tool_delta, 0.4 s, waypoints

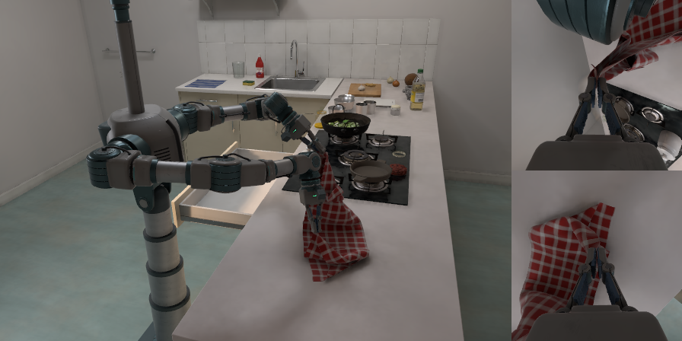R 169 758 1181, 10 93 -36, -97 0 -26, 2. L 199 553 1352, 67 70 -24, -58 70 42, 3. Base. Camera 1792, -2 42 91, 100 4 0

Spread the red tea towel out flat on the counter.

R499500501500500499504 L500500501500500501502 B501500500
